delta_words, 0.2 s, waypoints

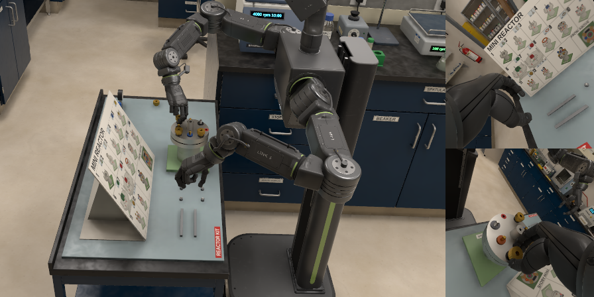R -69 976 1567, -1 100 1, 49 2 -87, 18, tips 12 21 104, 20 52 106, 5 52 106, -8 35 48, -18 34 43. L -8 940 1163, 0 100 0, 100 0 4, 33, tips 12 -17 104, 20 -62 106, 5 -62 105, -8 -34 55, -18 -33 50. Base. Camera 1146, 5 57 82, 100 -8 0

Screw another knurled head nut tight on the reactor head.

R left 1 cw 33 close 15t503517495i498489496m500489495r500500500l500500500 L right 0 close 1t500500500i500500500m500500500l500500500 B500500500
